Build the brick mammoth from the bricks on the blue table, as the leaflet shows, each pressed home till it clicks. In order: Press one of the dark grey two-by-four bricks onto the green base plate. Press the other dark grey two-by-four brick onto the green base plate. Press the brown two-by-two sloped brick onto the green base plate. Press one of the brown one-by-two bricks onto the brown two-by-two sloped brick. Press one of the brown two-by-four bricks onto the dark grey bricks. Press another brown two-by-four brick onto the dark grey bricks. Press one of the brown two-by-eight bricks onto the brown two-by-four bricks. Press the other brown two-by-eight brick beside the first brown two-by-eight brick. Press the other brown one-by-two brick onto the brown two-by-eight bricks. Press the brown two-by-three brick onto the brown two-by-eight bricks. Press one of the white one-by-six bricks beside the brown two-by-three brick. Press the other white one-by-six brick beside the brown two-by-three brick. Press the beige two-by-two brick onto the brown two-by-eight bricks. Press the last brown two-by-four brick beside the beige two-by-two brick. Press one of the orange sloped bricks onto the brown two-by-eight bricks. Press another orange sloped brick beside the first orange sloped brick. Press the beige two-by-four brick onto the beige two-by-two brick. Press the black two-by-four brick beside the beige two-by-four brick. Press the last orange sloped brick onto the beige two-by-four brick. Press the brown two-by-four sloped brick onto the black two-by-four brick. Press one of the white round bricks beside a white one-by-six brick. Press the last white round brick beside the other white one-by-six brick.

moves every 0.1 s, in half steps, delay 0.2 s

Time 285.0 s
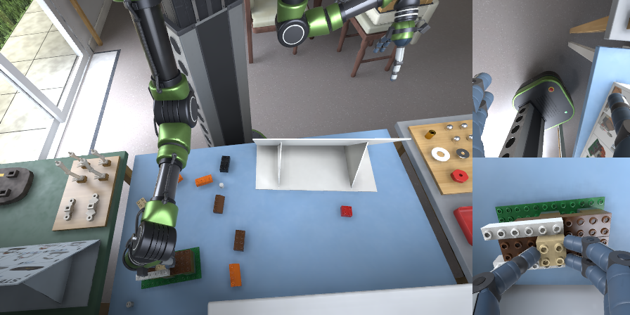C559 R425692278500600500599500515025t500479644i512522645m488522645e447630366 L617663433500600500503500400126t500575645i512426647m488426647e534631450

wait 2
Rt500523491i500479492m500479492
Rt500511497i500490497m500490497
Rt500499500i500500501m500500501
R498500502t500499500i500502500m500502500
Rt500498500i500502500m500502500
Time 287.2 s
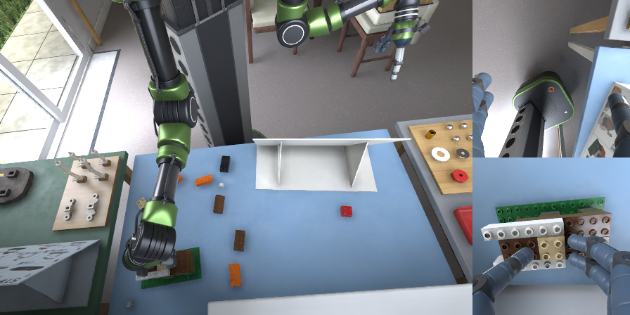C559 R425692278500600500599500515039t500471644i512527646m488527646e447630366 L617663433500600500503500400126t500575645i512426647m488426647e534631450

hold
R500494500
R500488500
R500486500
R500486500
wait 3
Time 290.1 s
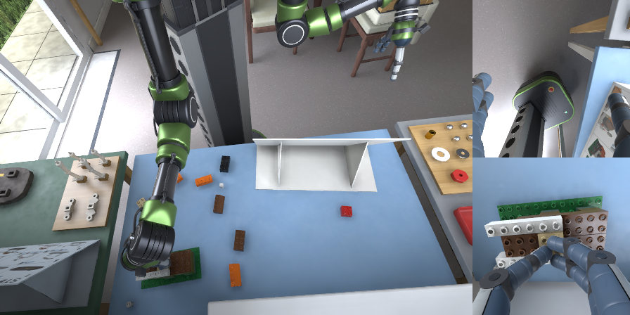C559 R425689277500600500599500515000t500493645i512504646m488505646e447630366 L617663433500600500503500400126t500575645i512426647m488426647e534631450

Rt500521487
hold
R500506502m500484491
R500514502
R500518502
R498518502
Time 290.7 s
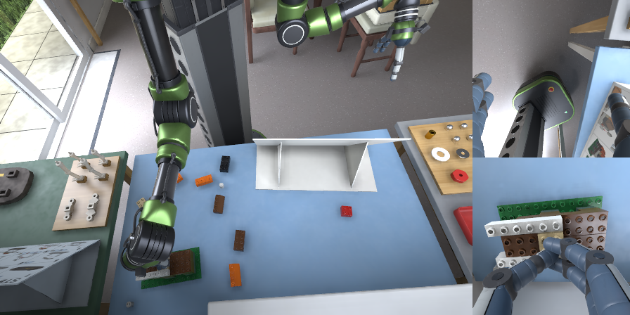C559 R425690277500600500599500515000t500499641i512500644m488500644e447630366 L617663433500600500503500400126t500575645i512426647m488426647e534631450

R498518502
R498518502t500517489i500483491m500485492
R500520502t500518489i500484492
Rt500518488i500484491m500485491
hold
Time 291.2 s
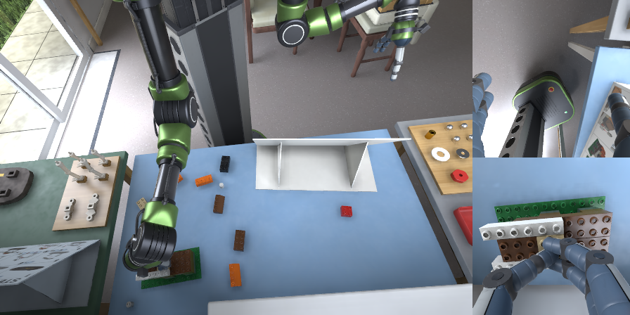C559 R425692277500600500599500515000t500499641i512500644m488500644e447629366 L617663434500600500503500400126t500575645i512426647m488426647e534631450

R498514502
R498516502i500483491m500485492
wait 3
R496506502e500490500 L498488498e500490500
R496490502e500474500 L498470498e500474500
R496468502e500458500 L498452498e502458500
R498448502i500484491e500448500 L498438500e502448500
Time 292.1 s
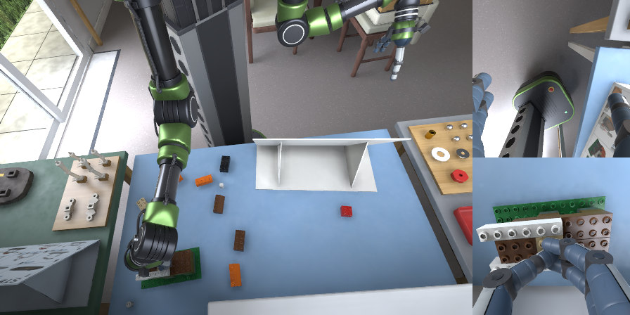C559 R426693277500600500599500515000t500500641i512499644m488499643e447629366 L618663434500600500503500400126t500575645i512426647m488426647e534631450

R498434502e500444500 L498436504e502444500
R500438504e500442500 L498442504e500442500
R500454502e500448498 L498458504e498448500
R500476502
hold
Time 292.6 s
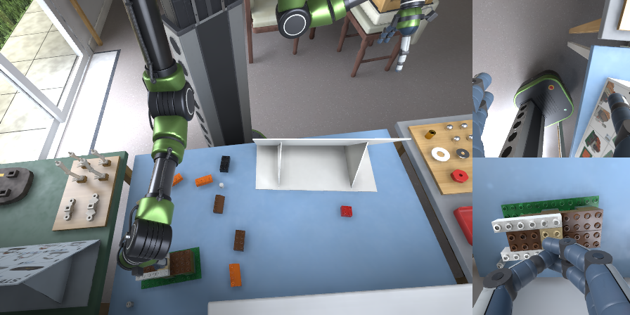C559 R425686277500600500599500515000t500500641i512499644m488500644e447620366 L617653433500600500503500400126t500575645i512426647m488426647e534622450

hold
hold
hold
hold
R508498506500510500500t500514491i500488493m500489493
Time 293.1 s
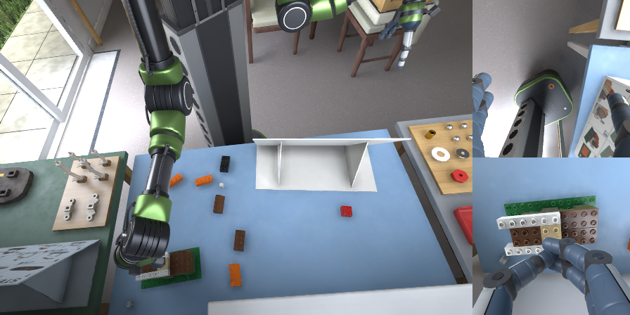C559 R425682277500600500599500515000t500500641i512499644m488500644e447616366 L617650433500600500503500400126t500575645i512426647m488426647e534618450

R517498509498522500500t500492501i500510501m500510501
R527498511496534500500t500465506i500538504m500538504
R533500514494542500500t500451504i500544503m500545503
R537500516492546500500m500537502
R539502518492548500500t500476499i500524499m500523499
R539502520492548498500t500491499i500513498
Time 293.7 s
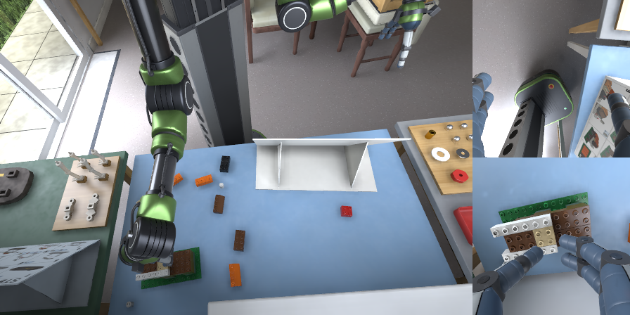C559 R429681279500600498600500500037t500472647i512526648m488527648e447616366 L617650433500600500503500400126t500575645i512426647m488426647e534617450

R539502520490550497500i500507499m500506499
R541504520488550497500
R541506518488548495500
R543508518488548495500
R545508518486548493500
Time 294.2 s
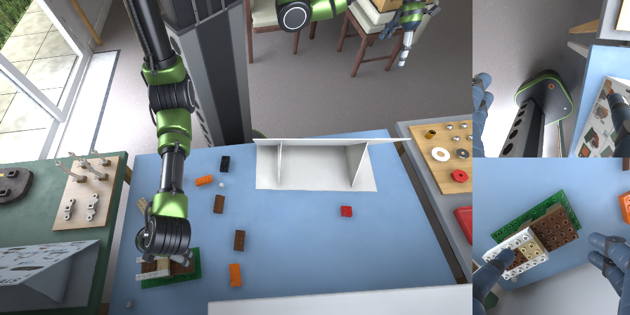C559 R436682282499600492596498471083t500449646i512549647m488549647e449616367 L617650433500600500503500400126t500575645i512426647m488426647e534617450

R547510520485548491500
R547510522485548489500
R551512525487548487500
R553514525489548487500
R555514523491546484500
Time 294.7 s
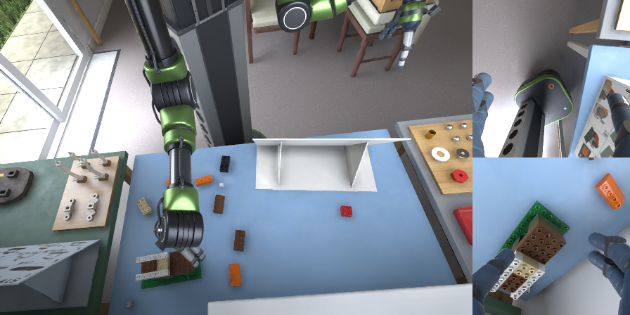C559 R446684285499598482579489439084t500449646i512550647m488550647e449616370 L617650433500600500503500400126t500575645i512426647m488426647e534617450

R555514521493546484500
R555514519495548482500
R557514519497548482500
R557516519501548482500
R557516519503548482500
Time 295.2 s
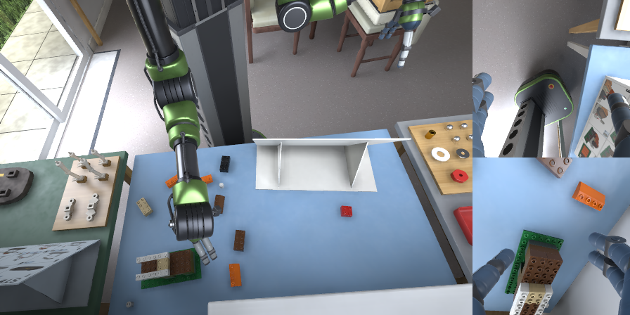C559 R457687289502597475554478419084t500449646i512550647m488550647e450617373 L617650433500600500503500400126t500575645i512426647m488426647e534617450

R559516519503546482500
R557516519505548482500
R557522521507546484500
R557528521511546483500
R551538519513544487500
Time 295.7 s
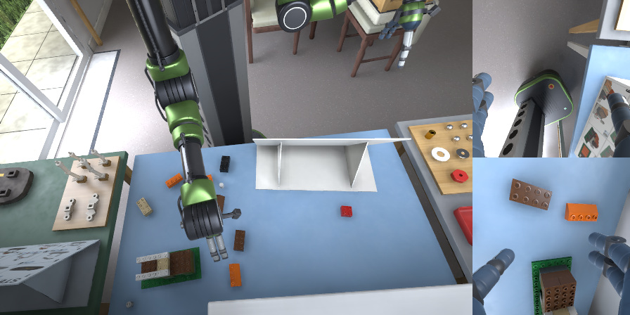C559 R469690293505597475522475406084t500449646i512550647m488550647e450617373 L617650433500600500503500400126t500575645i512426647m488426647e534617450

R545546518518540491500
R535550512524530499500
R526548505530522504500
R516542501530512506500
R508534502528506509500
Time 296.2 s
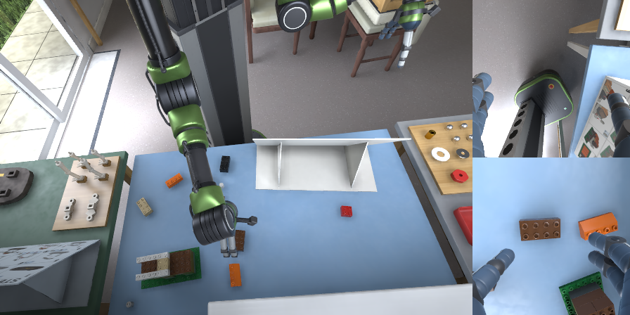C559 R478697296505598481494482402084t500449646i512550647m488550647e452616368 L617650433500600500503500400126t500575645i512426647m488426647e534617450

R502522502520502505500
hold
hold
hold
hold
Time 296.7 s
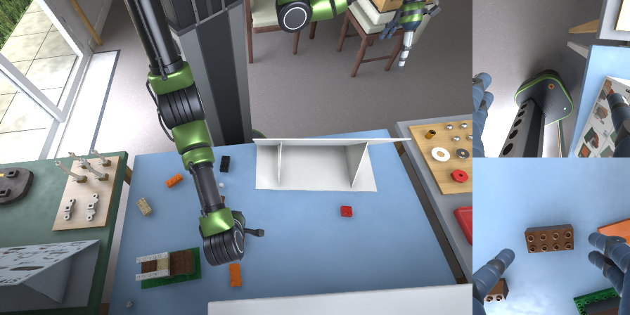C559 R481704297500600499487499401084t500449646i512550647m488550647e456612355 L617650433500600500503500400126t500575645i512426647m488426647e534617450

hold
R500500500
R500504502
R500506502
R500510502498502502500
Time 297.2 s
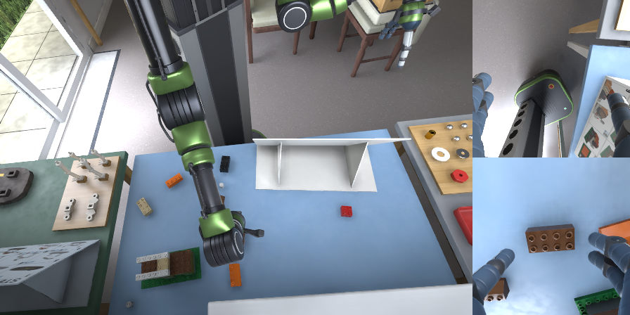C559 R481705297500600500487500401084t500449646i512550647m488550647e456612354 L617650433500600500503500400126t500575645i512426647m488426647e534617450

R500510500
R500512500
R500512500500500500500
R498514502
R498514502
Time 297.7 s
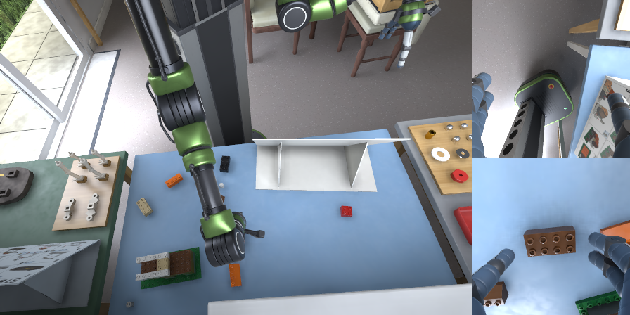C559 R481707297499600500486500401084t500449646i512550647m488550647e457612353 L617650433500600500503500400126t500575645i512426647m488426647e534617450

R498512502
R498512502
R498512502
R498512502
R498512502
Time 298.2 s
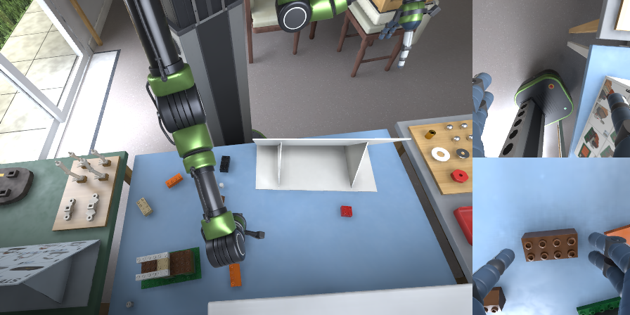C559 R481710297500600500487500401084t500449646i512550647m488550647e457611351 L617650433500600500503500400126t500575645i512426647m488426647e534617450

R498512502
hold
hold
hold
hold
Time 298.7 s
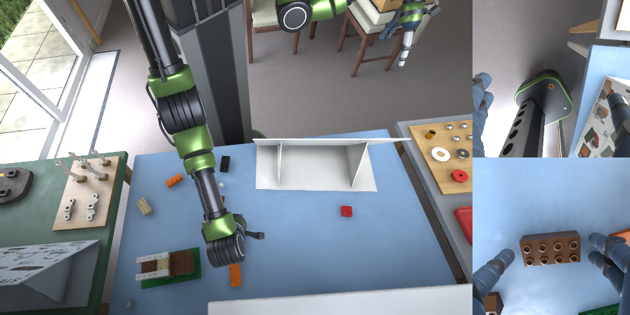C559 R481712297499600500487500401084t500449646i512550647m488550647e458611350 L617650433500600500503500400126t500575645i512426647m488426647e534617450

R500500500
R502500500500500498500
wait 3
Rt500504500i500496500m500496500
Rt500505500m500495500
Ri500496500m500495500
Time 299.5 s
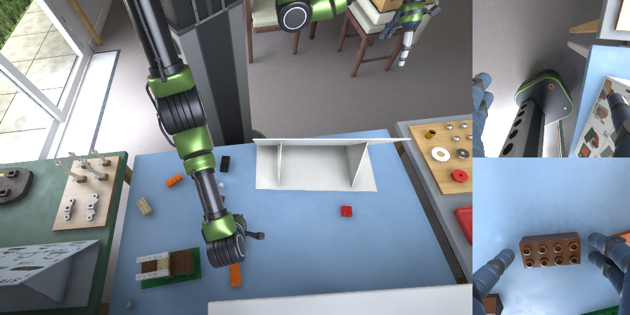C559 R481712297500600500487500401084t500449646i512550647m488550647e458610349 L617650433500600500503500400126t500575645i512426647m488426647e534617450

Rt500505500i500495500m500495500
Rt500505500m500495500
Rt500505500i500495500m500495500
Rt500505500i500495500m500495500
Rt500505500i500495500m500495500
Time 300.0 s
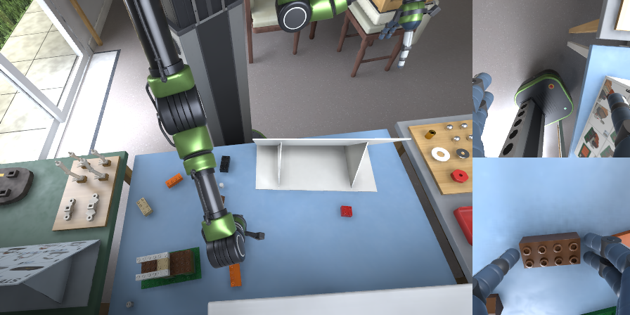C559 R481712297500600500487500401071t500456646i512544647m488543647e458610349 L617650433500600500503500400126t500575645i512426647m488426647e534617450

Rt500505500i500495500m500495500
Rt500505500i500495500m500495500
Rt500501500i500499500m500499500
Rt500512498i500491499m500491499
Rt500523494i500483497m500483497
Rt500531491i500476495m500476495
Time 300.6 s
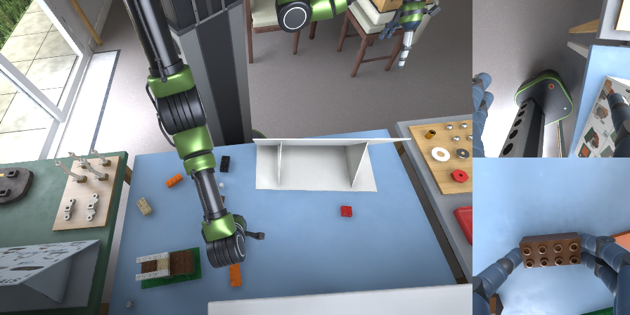C559 R481712297500600500487500401061t500461646i512538647m488538647e458610349 L617650433500600500503500400126t500575645i512426647m488426647e534617450

hold
Rt500529491i500474494m500474494
hold
Rt500529492
R498490502498500500500
R498480502496500498500
R498466504494500498500
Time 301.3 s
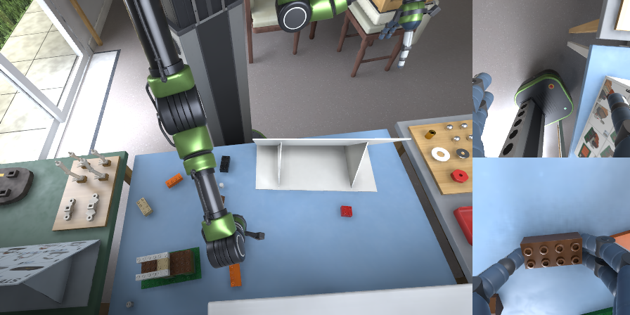C559 R481712297500600500487500401057t500464645i512538647m488538647e458610349 L617650433500600500503500400126t500575645i512426647m488426647e534617450

R496456504494500496500
R494444504494506496500
R490436503496512498500
R482432501498524498500
R474434495498536498500
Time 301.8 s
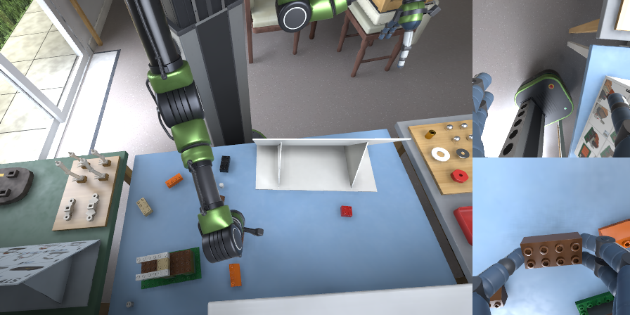C559 R481705297502600496485497401057t500464645i512538647m488538647e456613357 L617650433500600500503500400126t500575645i512426647m488426647e534617450

R468444494500544498500
R464454492500548498500
R463464490500550498500
R461472490500552498500
R461476490502552500500
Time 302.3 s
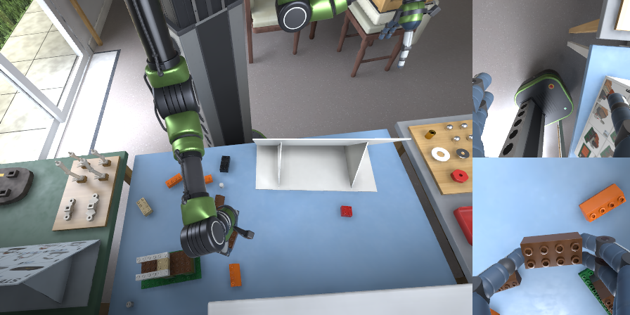C559 R476694296502600495464496407057t500464645i512538647m488538647e452615364 L617650433500600500503500400126t500575645i512426647m488426647e534617450

R462480494502550500500
R464482496504550500500
R464484496502550500500
R464484494504550500500
R466486494504550500500
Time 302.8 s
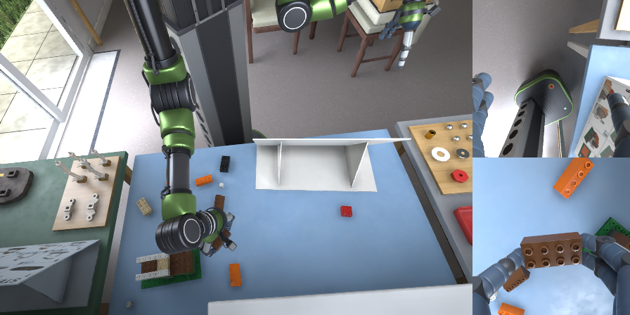C559 R468689294501600496432497427057t500464645i512538647m488538647e449616368 L617650433500600500503500400126t500575645i512426647m488426647e534617450

R466488492502550500500
R466488492502550500500
R465486490502552500500
R465486490502552500500
R469488490502552500500
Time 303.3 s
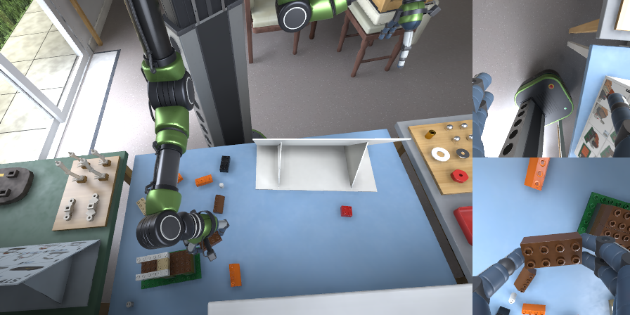C559 R461687292500600498411499454057t500464645i512538647m488538647e448617370 L617650433500600500503500400126t500575645i512426647m488426647e534617450

R470490492500550500500
R472490491500550500500
R473490489500550500500
R473490489500550500500
R473492489500550500500
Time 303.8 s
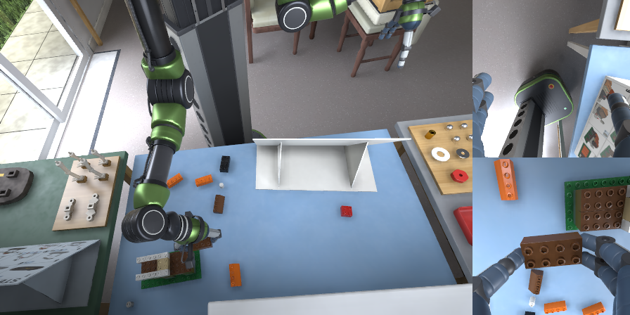C559 R455685290499600499401499488057t500464645i512538647m488538647e447617373 L617650433500600500503500400126t500575645i512426647m488426647e534617450

R473492489500550502500
R473494489500552502500
R473494487500552500500
R475494487498552500500
R475496487498550500500
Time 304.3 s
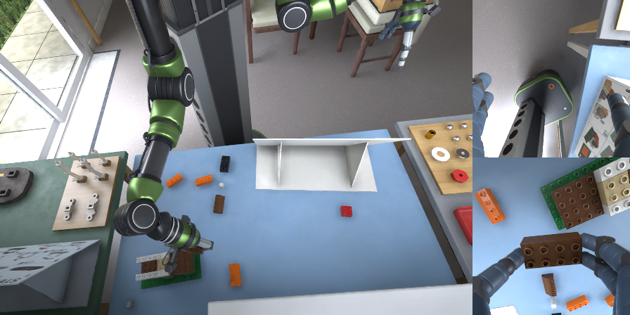C559 R450683288499600501403498522057t500464645i512538647m488538647e446617376 L617650433500600500503500400126t500575645i512426647m488426647e534617450

R477496487498550500500
R477496487500550500500
R479496487500550500500
R479496487500550502500
R479498487500550502500
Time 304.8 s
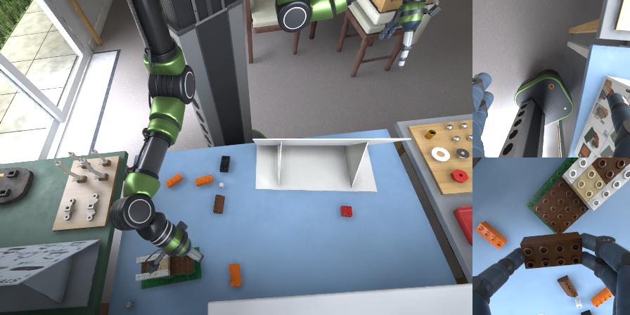C559 R446683285499600501416499554057t500464645i512538647m488538647e447617378 L617650433500600500503500400126t500575645i512426647m488426647e534617450

R477500487500550500500
R477502489498550500500
R475504489498552500500
R477508489498552500500
R477510487500550500500
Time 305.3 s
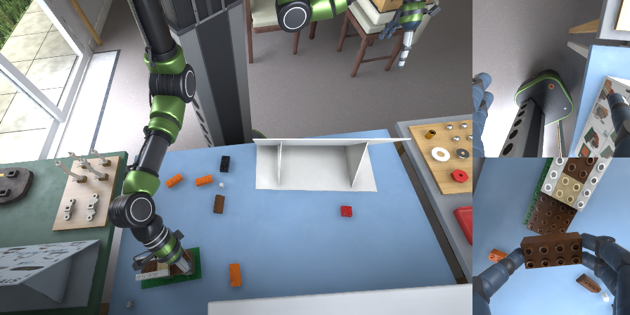C559 R442683282499600502439498579057t500464645i512538647m488538647e447617379 L617650433500600500503500400126t500575645i512426647m488426647e534617450

R477516487500550500500
R479522487500548502500
R479530489498546502500
R484534493498538502500
R488534497498528500500
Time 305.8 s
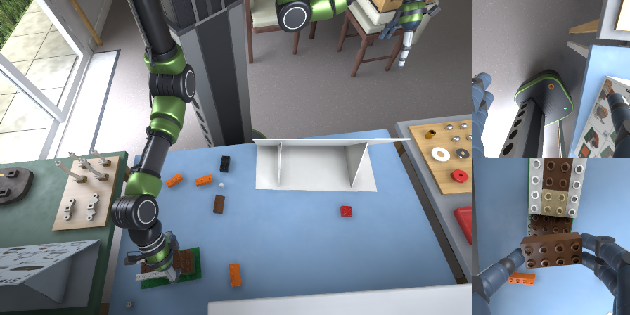C559 R437686279500600502470498595057t500464645i512538647m488538647e447617379 L617650433500600500503500400126t500575645i512426647m488426647e534617450

R492530498500516500500
R494526500500510500500
R496518500
hold
hold
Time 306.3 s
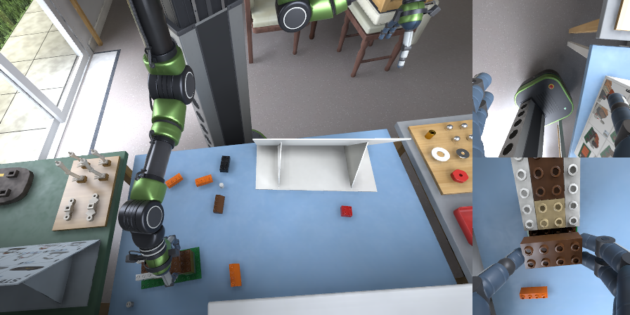C559 R436692278500600502485498599057t500464645i512538647m488538647e447617378 L617649433500600500503500400126t500575645i512426647m488426647e534617450

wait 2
R498500504
R494502504
R492504504
R492504502
R494504502
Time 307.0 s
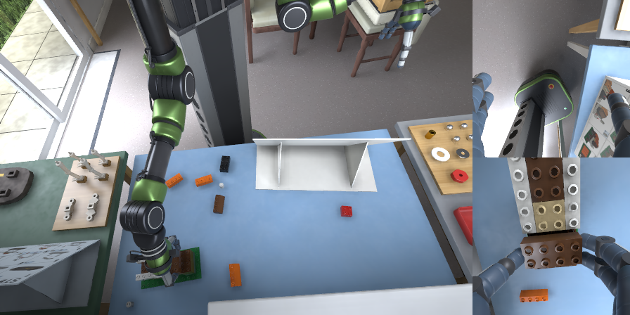C559 R435693278500600502486498599057t500464645i512538647m488538647e447617378 L617650433500600500503500400126t500575645i512426647m488426647e534617450

R494504500
R496504502
R498504502
R498504502
R498506500
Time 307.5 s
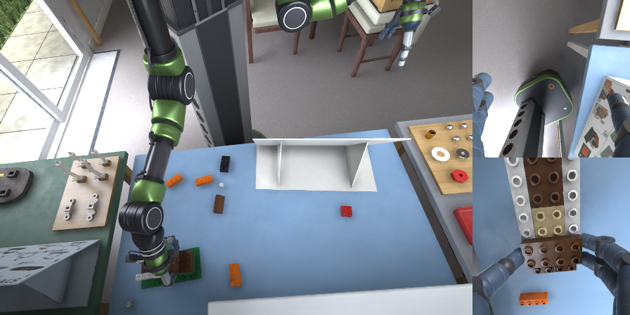C559 R434695279499600502486498599057t500464645i512538647m488538647e446617377 L617650433500600500503500400126t500575645i512426647m488426647e534617450

R498506500
R500506500
hold
Rt500528493
hold
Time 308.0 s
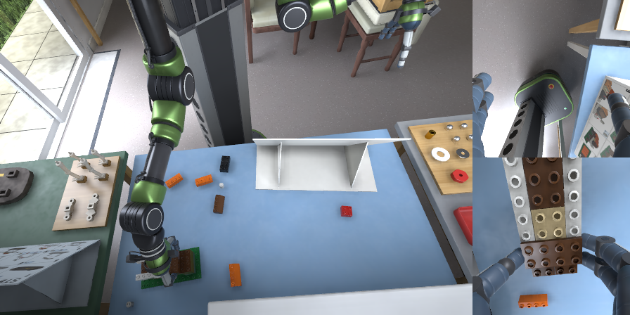C559 R434696279500600502486498599057t500464645i512538647m488538647e446617377 L617649433500600500503500400126t500575645i512426647m488426647e534617450

hold
R500506500
R500510500
R500514500
R500518500
R498522500
R498526500
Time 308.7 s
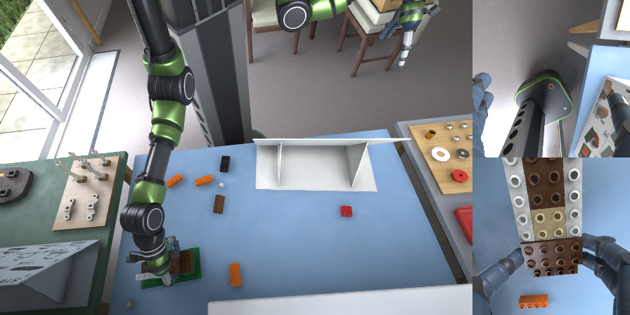C559 R434696278499600502486498599057t500464645i512538647m488538646e446617377 L617650434500600500503500400126t500575645i512426647m488426647e534617450

R496528500t500529492i500475495m500475495
R496526500
R498526502
R498526502
hold
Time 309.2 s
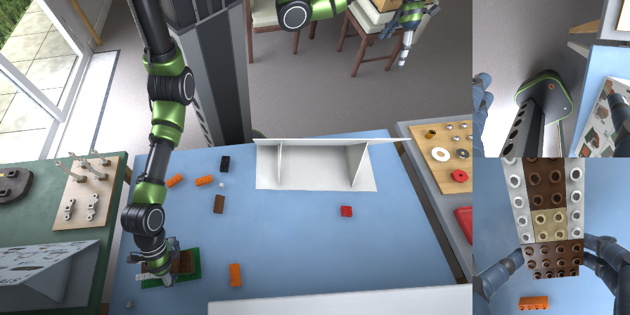C559 R434697278499600501486498599057t500465644i512539646m488539646e446617376 L618650434500600500503500400126t500575645i512426647m488426647e534617450

hold
R496518504
R496510504
R496504504
R498498504
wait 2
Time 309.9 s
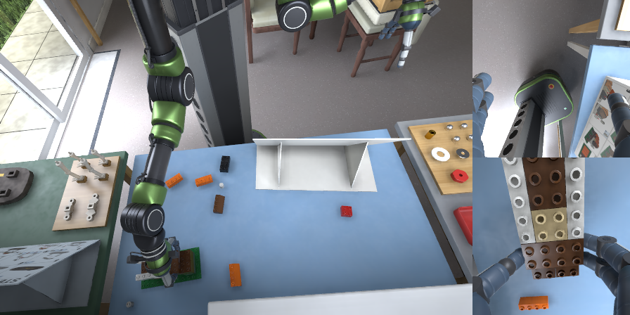C559 R434697278499600502486498599057t500465644i512539646m488539646e446617376 L617650434500600500503500400126t500575645i512426647m488426647e534618450

hold
R498500502
hold
hold
Rt500515497i500487498m500487498
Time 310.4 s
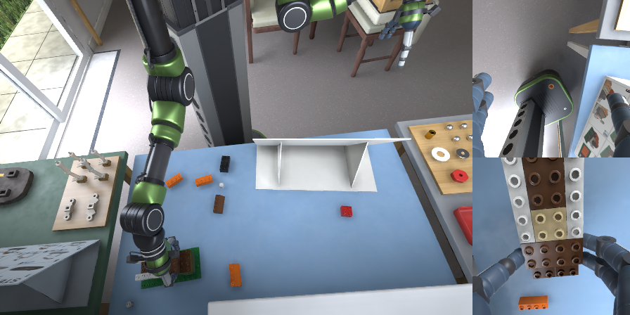C559 R434697278500600502486498599057t500465644i512539647m488539646e446617377 L617649433500600500503500400126t500575645i512426647m488426647e534618450

Rt500499500i500499500m500499500
Rt500498500i500501500m500501500
Rt500498500i500503500m500503500
Rt500497500i500503500m500503500
Rt500491500i500508500m500508500
Rt500487501i500509500m500509500
Ri500507500m500507500
Rt500494501
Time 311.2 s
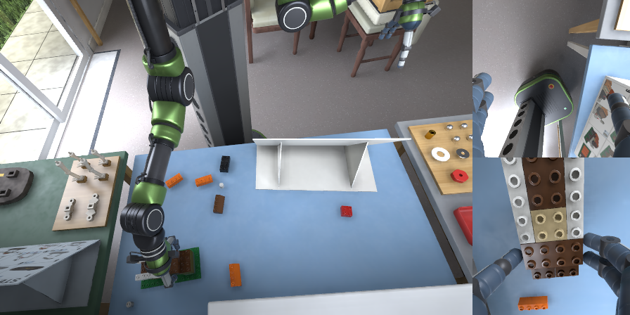C559 R434697278500600502486498599071t500457644i512545647m488545647e446617377 L617649433500600500503500400126t500575645i512426647m488426647e534618450

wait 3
R498498502
R498488502e500490500 L500490502e500490500
R498472502e500474500 L500472502e500474500
R500454502e500458500 L500454502e502458500
R500440502e500448500 L498440502e502448500
